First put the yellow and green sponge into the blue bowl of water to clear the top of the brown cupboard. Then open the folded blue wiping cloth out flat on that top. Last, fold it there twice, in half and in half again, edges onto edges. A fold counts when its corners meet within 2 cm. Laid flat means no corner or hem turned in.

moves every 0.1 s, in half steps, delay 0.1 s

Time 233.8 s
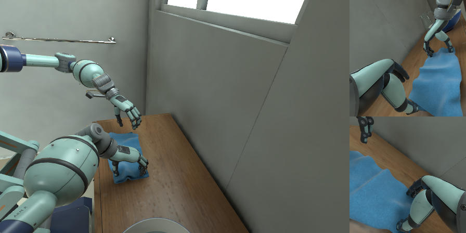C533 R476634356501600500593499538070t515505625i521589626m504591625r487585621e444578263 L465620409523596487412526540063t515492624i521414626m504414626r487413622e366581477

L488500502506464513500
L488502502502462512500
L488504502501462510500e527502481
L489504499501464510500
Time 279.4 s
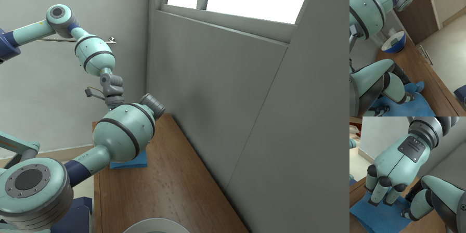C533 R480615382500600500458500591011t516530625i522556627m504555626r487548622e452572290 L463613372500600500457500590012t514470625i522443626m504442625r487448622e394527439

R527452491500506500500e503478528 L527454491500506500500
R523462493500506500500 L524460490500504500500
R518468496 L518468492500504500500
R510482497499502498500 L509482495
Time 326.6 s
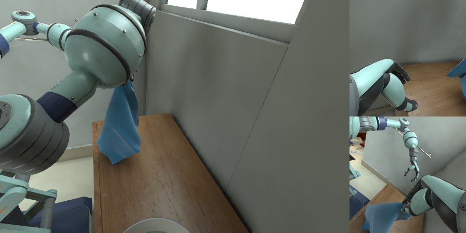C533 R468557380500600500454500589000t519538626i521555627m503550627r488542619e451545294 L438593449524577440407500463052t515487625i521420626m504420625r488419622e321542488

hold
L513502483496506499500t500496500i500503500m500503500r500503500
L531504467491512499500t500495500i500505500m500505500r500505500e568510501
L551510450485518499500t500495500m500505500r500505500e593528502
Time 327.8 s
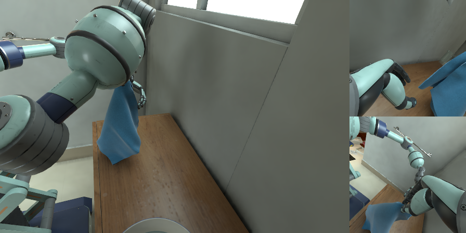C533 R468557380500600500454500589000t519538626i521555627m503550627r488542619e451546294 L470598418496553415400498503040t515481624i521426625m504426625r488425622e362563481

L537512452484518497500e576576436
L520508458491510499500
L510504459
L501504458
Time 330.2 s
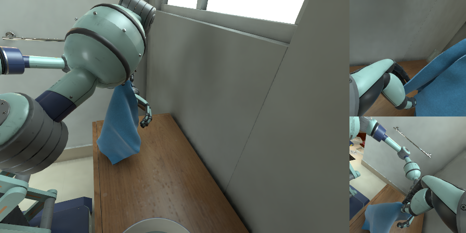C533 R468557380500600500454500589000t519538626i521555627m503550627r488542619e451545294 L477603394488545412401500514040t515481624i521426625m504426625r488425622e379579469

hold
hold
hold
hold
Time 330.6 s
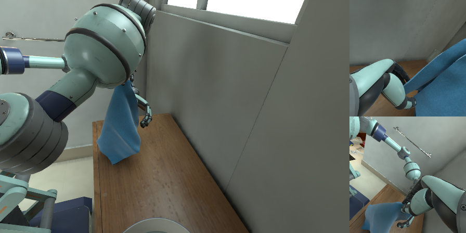C533 R468557380500600500454500589000t519538626i521555627m503550627r488542619e451545294 L477603394488545412401500514040t515481624i521426625m504426625r488425622e379579469

hold
Lt500496500i500503500m500504500r500504500
Lt500495500i500504500m500505500r500505500
Lt500495500i500504500m500505500r500505500
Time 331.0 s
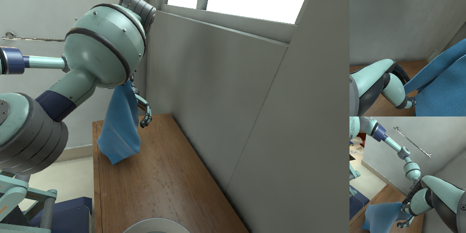C533 R468557380500600500454500589000t519538626i521555627m503550627r488542619e451545294 L477603394488545412401500514036t515479624i521427625m504428625r488427622e379579469

Lt500496500i500504500m500505500r500505500
Lt500496500i500504500m500505500r500505500
Lt500496500i500504500m500505500r500505500
Lt500496500i500504500m500505500r500505500
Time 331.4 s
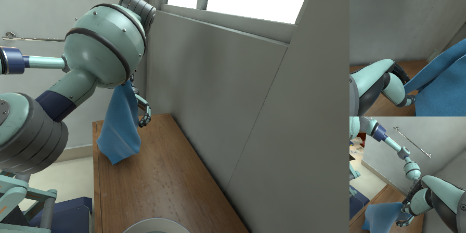C533 R468557380500600500454500589000t519538626i521555627m503550627r488542619e451545294 L477603394488545412401500514025t515474624i521432625m504434625r488433622e379579469

Lt500496500i500504500m500505500r500505500
Lt500496500i500504500m500505500r500505500
Lt500496500i500504500m500505500r500505500
Lt499496500i500504500m500505500r500505500
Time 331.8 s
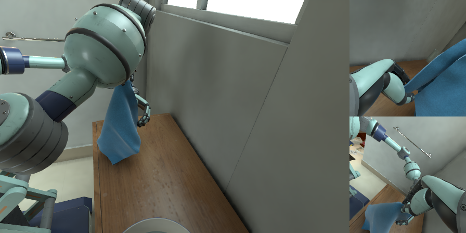C533 R468557380500600500454500589000t519538626i521555627m503550627r488542619e451545294 L477603394488545412401500514015t516469624i521437625m504440626r488439622e379579469

Lt499496500i500504500m500506500r500505500
Lt500496500i500505500m500506500r500505500
Lt500495500i500505500m500506500r500505500
Lt500495500i500505500m500506500r500505500
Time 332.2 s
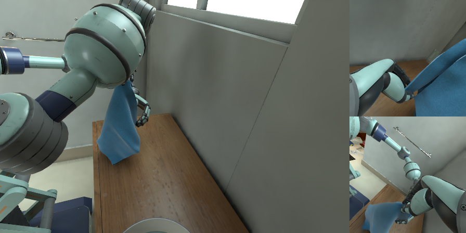C533 R468557380500600500454500589000t519538626i521555627m503550627r488542619e451545294 L477603394488545412401500514004t515464624i521443625m504447626r488446622e379579469

Lt500495500i500505500m500506499r500505500
Lt500494500i500505500r500505500
Lt500492499i500506499
Lt500496499i500507499
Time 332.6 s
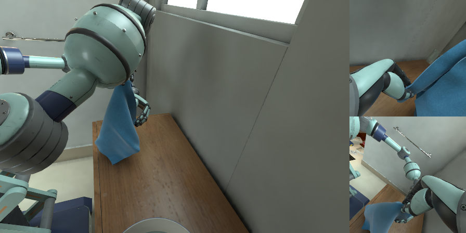C533 R468557380500600500454500589000t519538626i521555627m503550627r488542619e451545294 L477603394488545412401500514000t515463626i521446626m503450627r488452622e379579469

Lt501482493i499511496m501507496
Lt503467485i498518492m502512494
Lt506456476i498523488m502515492
hold
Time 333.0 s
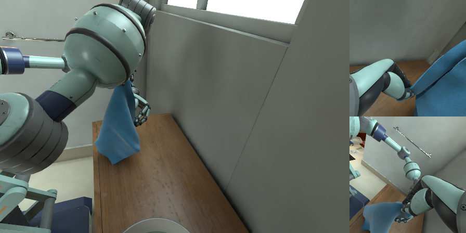C533 R468557380500600500454500589000t519538626i521555627m503550627r488542619e451545294 L477603394488545412401500514000t516463626i523451625m507451627r488453622e379579469

hold
hold
hold
hold
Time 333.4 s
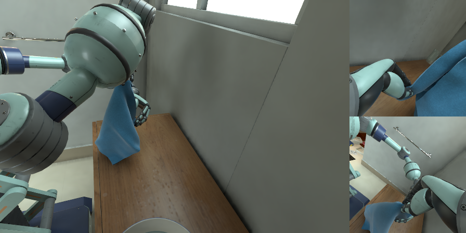C533 R468557380500600500454500589000t519538626i521555627m503550627r488542619e451545294 L477603394488545412401500514000t515461625i521448626m504451627r488453622e379579469

hold
hold
hold
hold
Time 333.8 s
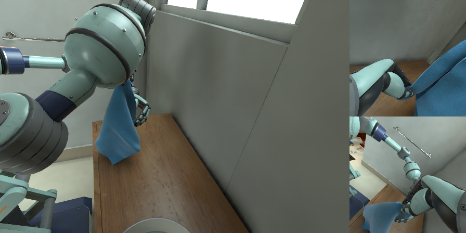C533 R468557380500600500454500589000t519538626i521555627m503550627r488542619e451545294 L477603394488545412401500514000t515461625i521448626m504451627r488453622e379579469

hold
hold
hold
hold
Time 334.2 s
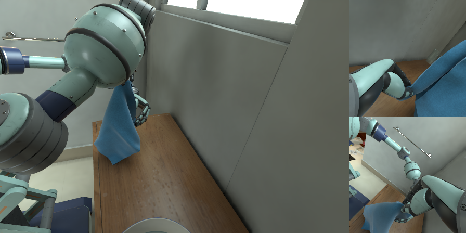C533 R468557380500600500454500589000t519538626i521555627m503550627r488542619e451545294 L477603394488545412401500514000t515461625i521448626m504451627r488453622e379579469

hold
L491492505504498499500
R495500497503500501500 L482482516510494499500e500474506
R495502497506500504500 L474468529520490498500e486442521
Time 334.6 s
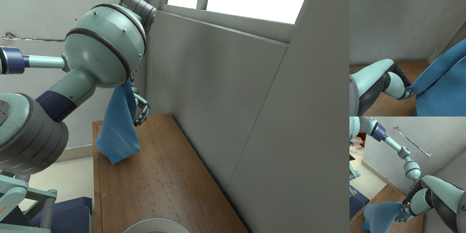C533 R468557380500600500454500589000t519538626i521555627m503550627r488542619e451545294 L476602395489547412401500513000t515461625i521448626m504451627r488453622e379578469

R494504496508500504500 L465458541528488497500
R496508495510500505500 L458452545533488498500
R496506495512500505500 L456442546533486498500
R496508493513500506500 L462446538534486500500
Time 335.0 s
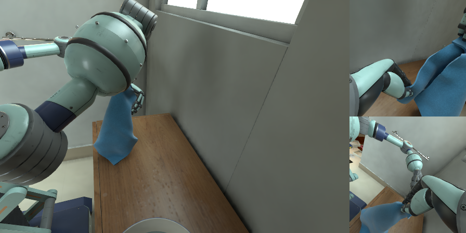C533 R468558380496600506454493589000t519538626i521555627m503550627r488542619e451548292 L469594404497564423400500504000t515461625i521448626m504451627r488453622e371561477

R496508493514500506500 L468454525535486504500e488408489
R498508492515500508500 L473458515533486506500e497408478
R498510492515500508500 L476456510534484508500e501412470
R496510493515500508500 L476456510536484507500e504422465
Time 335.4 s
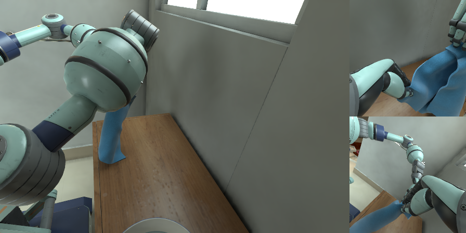C533 R468560379491598516455481587000t519538626i521555627m503550627r488542619e452553287 L463586410502580440400498493000t515460625i521448626m504451627r488453622e363539477

R494510494515500508500 L474456510536484507500e505432463
R496510493515500508500 L474454510533484506500e504438461
R496508495515500508500 L476454510533484506500e507442458
R496510495513500506500 L476454510536486507500e511446455
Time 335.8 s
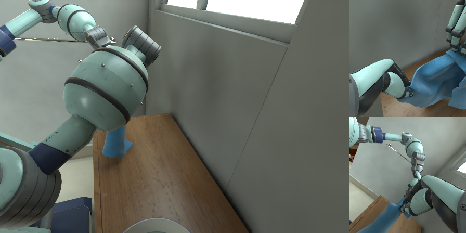C533 R467562378486595527456470585000t519539625i521556627m503550627r488542619e452559283 L459577413504593462402496480000t515460625i521448626m504451627r488453622e359521470

R496508495511500507500 L476454510536486507500e512450452
R496506495510500505500 L476454510533484506500e511452450
R497504497509500503500 L476456510532484507500
R495504497507500502500 L479462507527488506500
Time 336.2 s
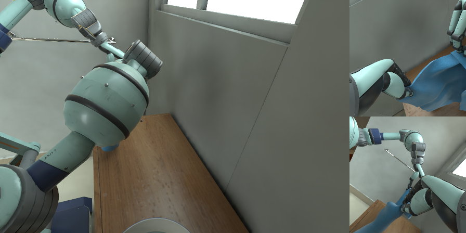C533 R467564378482592535458461582000t519539625i521556627m503550627r488542619e451564280 L454568417503599487405498468000t515460625i521448626m504451627r488453622e357508461

R495504497505500503500 L484472503520492504500
L490484503513494502500
hold
hold
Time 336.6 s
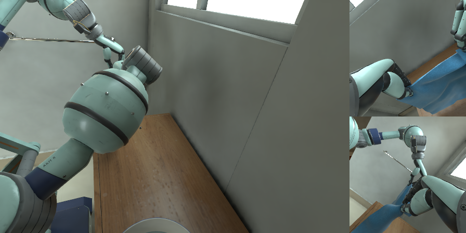C533 R467565377481591537458458581000t519539625i521556627m503550627r488542619e451566278 L451563418500600500407500462000t515460625i521448626m504451627r488453622e356501454

hold
hold
hold
L497500497
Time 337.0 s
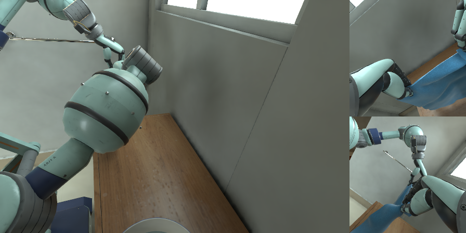C533 R467565377481591537458458581000t519539625i521556627m503550627r488542619e451566278 L451563418500600500407500462000t515460625i521448626m504451627r488453622e356501454

hold
hold
hold
hold
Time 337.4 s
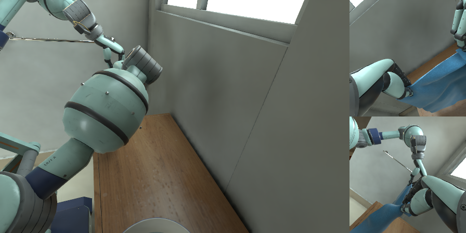C533 R467565377481591537458458581000t519539625i521556627m503550627r488542619e451566278 L451564418500600500407500462000t515460625i521448626m504451627r488453622e356501454

hold
hold
hold
hold
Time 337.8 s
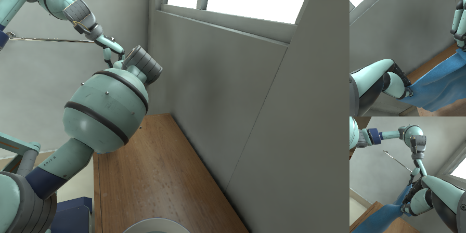C533 R467565377481591537458458581000t519539625i521556627m503550627r488542619e451566278 L451564418500600500407500462000t515460625i521448626m504451627r488453622e356501454

hold
hold
hold
hold
